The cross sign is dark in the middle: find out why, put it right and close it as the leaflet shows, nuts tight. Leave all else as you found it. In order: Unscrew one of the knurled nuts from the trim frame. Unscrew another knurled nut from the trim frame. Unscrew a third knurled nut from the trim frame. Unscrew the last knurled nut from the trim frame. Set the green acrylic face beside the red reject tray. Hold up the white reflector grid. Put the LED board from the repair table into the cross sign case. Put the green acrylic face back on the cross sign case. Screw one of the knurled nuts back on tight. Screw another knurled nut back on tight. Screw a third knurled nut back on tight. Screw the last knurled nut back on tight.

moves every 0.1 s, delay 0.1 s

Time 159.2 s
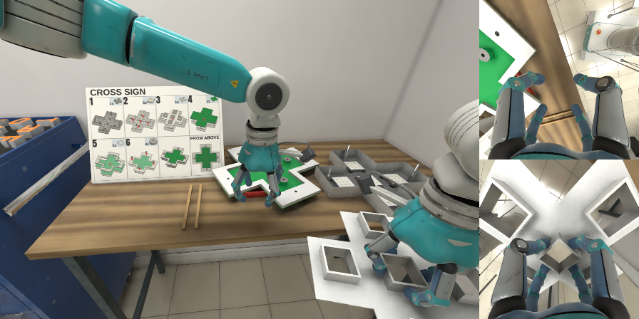C531 R557572288500600501599500483040t500473622i527500622m500527622r474500622e609487250 L509572333500600501547500412061t500538623i537500623m500463623r463500623e443491319 E522531

Ri477496490m504481492r519496491 B556508508
R499498500i477496490m504481492r519496491 L499500501 B561508510
Ri476496489m504481492r519496491 B564508511
Ri476496489m504481492r519496492 B565508512
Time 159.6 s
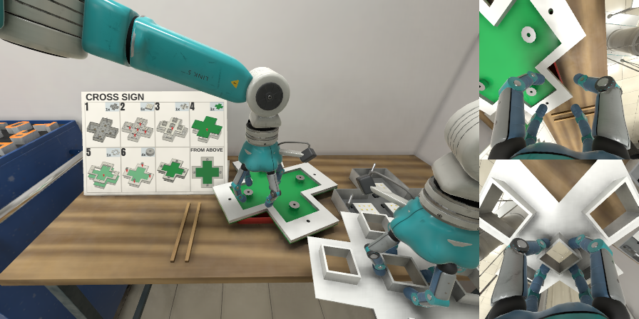C532 R557572288500600500598500483040t500473622i527500622m500527622r474500622e609486249 L509572333500600500548500412061t500538623i537500623m500463623r463500623e443491318 E522531

Ri476496489m504481492r519496491 B565508511
Ri476496489m504481492r519496491 B562509508
Ri476496489m504481492r519496491 B557509506
Ri476496489m504481492r519495491 B549509502
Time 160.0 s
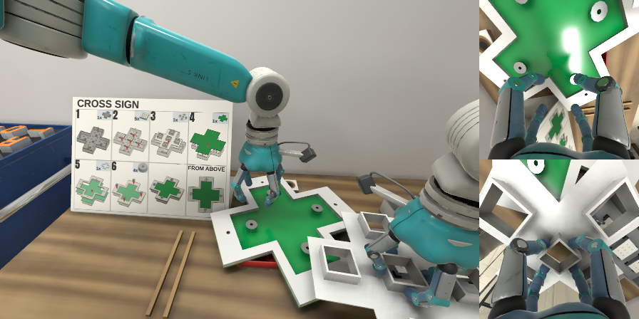C532 R557572288500600500598500483040t500473622i527500622m500527622r474500622e609486249 L509572333500600500548500412061t500538623i537500623m500463623r463500623e443491318 E522531

R499497498500500500500i476496489m504481492r519495491 B540509497
R499497497i476496489m504481492r519495491 B531510492
Ri476495489m504481492r519495491 B520510488
Rt500516493i476495489m504481492r519495491 B508511482
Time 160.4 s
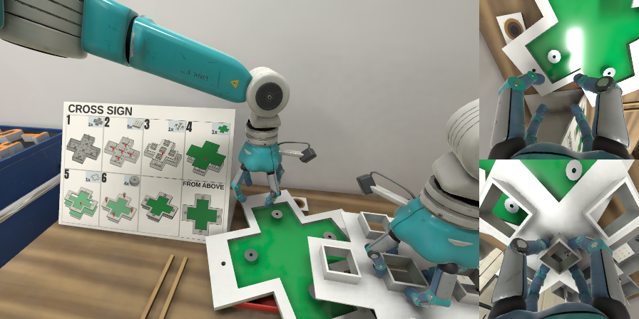C532 R557572288500600500598500483040t500473622i527500622m500527622r474500621e609486248 L509572332500600500548500412061t500538623i537500623m500463623r463500623e442491318 E522531

Ri476495489m504481492r519495491
Ri476495489m504481492r519495491
Ri476495489m504481492r519495491
Ri476495489m504481492r519495492
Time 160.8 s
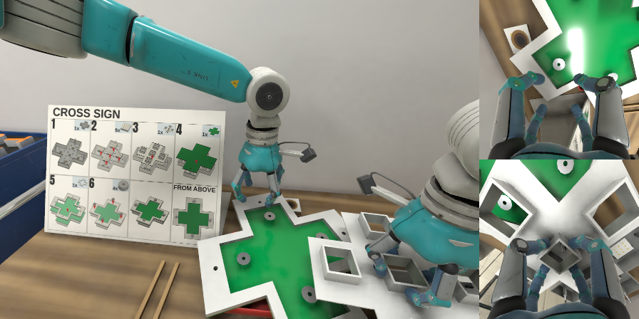C531 R557572288500600500598500483040t500473622i527500622m500527622r474500621e610486250 L509572333500600500547500412061t500538623i537500623m500463623r463500623e443491319 E522531

Ri476495489m504481492r519495492
Ri476495489m504481492r519495491
Ri476495489m504481492r519495491
Ri476495489m504481492r519495491
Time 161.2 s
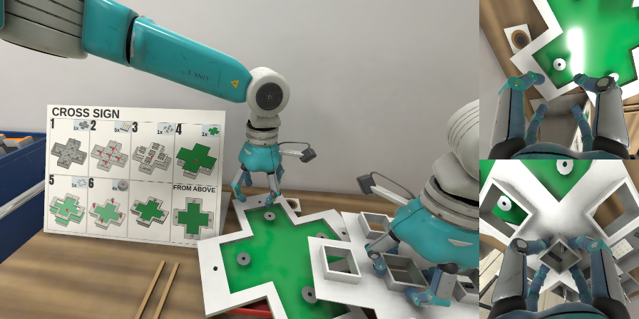C532 R557572288500600500598500483040t500473622i527500622m500527622r474500621e609486250 L509572333500600500548500412061t500538623i537500623m500463623r463500623e443491319 E522531

Ri476495489m504481492r519495492
Ri476495489m504481492r519495492 B500500500
Ri476495489m504481492r519495491 E488502
Ri476495489m504481492r519495491 E463505
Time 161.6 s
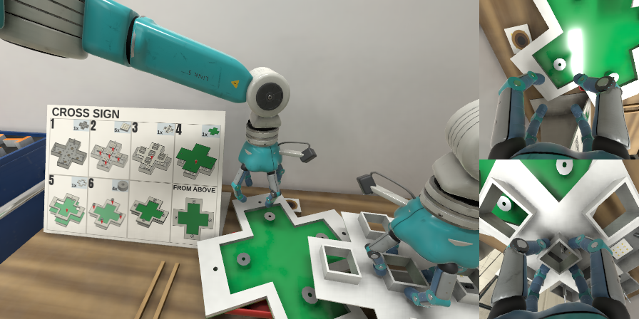C532 R557572288500600500599500483040t500473622i527500622m500527622r474500621e609486250 L508572333500600500548500412061t500538623i537500623m500463623r463500623e442491318 E521531

Ri476495489m504481492r519495491 E429509
Ri476495489m504481492r519495492 E397513
Ri476495489m504481492r519495492 E372517
Ri476495489m504481492r519495492 E360519
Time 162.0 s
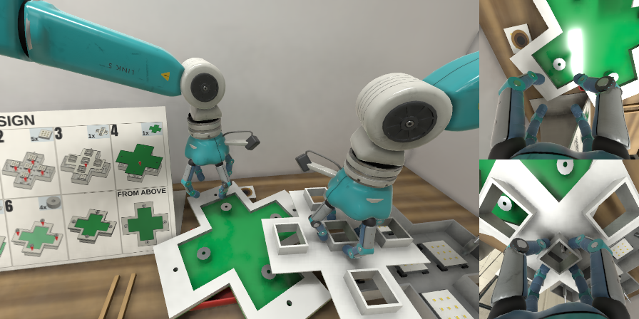C534 R530571306500600500598500521040t500473622i527500622m500527622r474500621e593485290 L468571330500600500577500436061t500538623i537500623m500463623r463500623e412490292 E500534

Ri476495489m504481492r519495492 E361519
Ri476495489m504481492r519495492 E376516
Ri476495489m504481492r519495492 E403513
Ri476495489m504481492r519495492 E438508
